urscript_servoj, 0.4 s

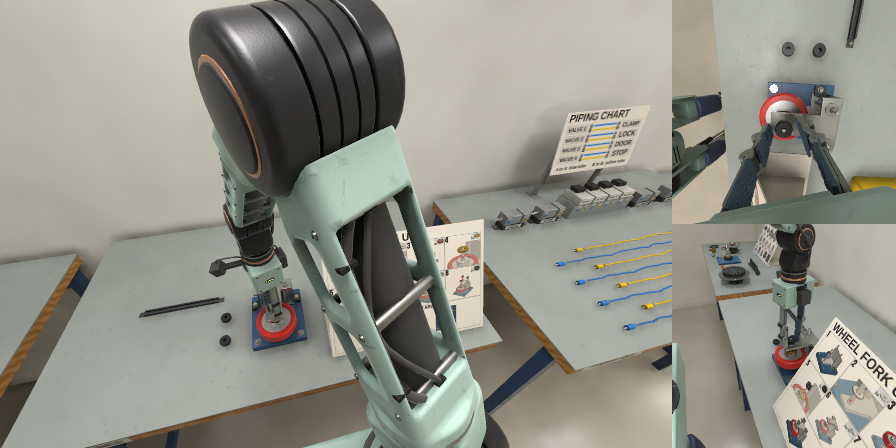R joints -38 23 -13 120 8 38 91, 399 180 130, 0 0 -100, 95 31 0, 42. Torso joints 452. Base. Camera 2 116 716, 73 -17 -66, -23 -97 0
servoj([-0.6556, 0.3993, -0.2301, 2.0954, 0.1403, 0.6575, 1.5831])
rq_move(177)
set_torso([0.452])
set_base([0.000, 0.000, 0.0000])

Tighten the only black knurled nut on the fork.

servoj([-0.4590, 0.3863, -0.0053, 2.1021, 0.0034, 0.6470, 0.7414])
